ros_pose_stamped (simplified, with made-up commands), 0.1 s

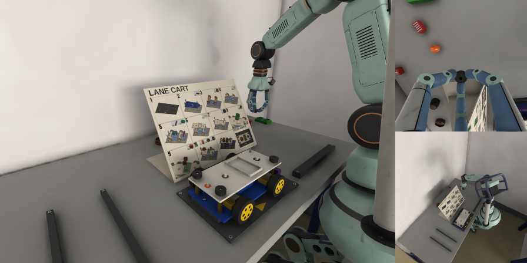R 406 -87 127, 2 -2 -100, -77 63 -3, 19, tips 0 -18 146, 15 8 146, -15 8 146. Base. Camera -94 687 360, 71 -60 -37, -64 -77 0
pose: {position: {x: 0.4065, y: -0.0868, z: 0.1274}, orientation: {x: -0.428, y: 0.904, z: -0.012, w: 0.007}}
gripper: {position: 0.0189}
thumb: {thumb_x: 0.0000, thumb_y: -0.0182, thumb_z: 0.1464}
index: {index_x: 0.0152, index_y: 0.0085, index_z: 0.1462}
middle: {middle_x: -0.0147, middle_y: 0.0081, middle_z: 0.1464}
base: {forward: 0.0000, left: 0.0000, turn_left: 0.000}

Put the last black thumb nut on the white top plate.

pose: {position: {x: 0.3719, y: -0.0350, z: 0.1304}, orientation: {x: -0.520, y: 0.854, z: -0.007, w: 0.000}}
gripper: {position: 0.0044}
thumb: {thumb_x: 0.0000, thumb_y: -0.0078, thumb_z: 0.1418}
index: {index_x: 0.0022, index_y: 0.0013, index_z: 0.1394}
middle: {middle_x: -0.0016, middle_y: 0.0009, middle_z: 0.1396}
base: {forward: 0.0000, left: 0.0002, turn_left: 0.000}
